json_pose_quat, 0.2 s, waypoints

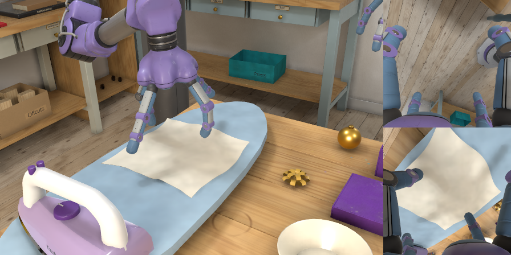R 583 -415 107, 9 5 -100, 96 25 10, 130, tips 0 -75 179, 146 0 158, 0 74 179, -146 0 158. L 737 258 193, 0 0 -100, 0 -100 0, 195, tips 0 110 179, 110 0 179, 0 -110 179, -110 0 179. Camera 1244 -911 551, -68 55 -48, 65 76 -4
{"right": {"position": [0.583, -0.415, 0.107], "rotation": [0.019, 0.610, 0.791, 0.046], "gripper": 0.130, "thumb": [0.000, -0.075, 0.179], "index": [0.146, 0.000, 0.158], "middle": [0.000, 0.074, 0.179], "ring": [-0.146, 0.000, 0.158]}, "left": {"position": [0.737, 0.258, 0.193], "rotation": [0.001, -1.000, 0.000, 0.000], "gripper": 0.195, "thumb": [0.000, 0.110, 0.179], "index": [0.110, 0.000, 0.179], "middle": [0.000, -0.110, 0.179], "ring": [-0.110, 0.000, 0.179]}}

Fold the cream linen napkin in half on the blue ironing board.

{"right": {"position": [0.606, -0.427, 0.091], "rotation": [0.004, 0.608, 0.794, 0.012], "middle": [0.000, 0.075, 0.179]}, "left": {"position": [0.737, 0.258, 0.194], "rotation": [0.000, -1.000, 0.000, 0.000]}}
